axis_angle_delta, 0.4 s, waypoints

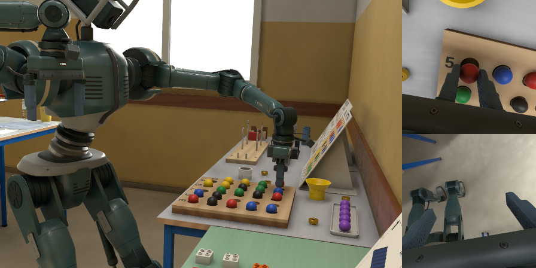R 289 -300 302, 0 0 -100, 0 -100 0, 110. L 523 366 53, -1 0 -100, 34 -94 0, 27. Base. Camera 1101 -888 431, -57 80 -17, 81 59 4

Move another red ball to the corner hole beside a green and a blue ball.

right position: 0.0 0.0 0.0
left position: 0.1 0.1 -1.4; rotation: 0.51 -0.81 -0.29 0.3; gripper: 0.0
base: 0.0 -0.1 0.0
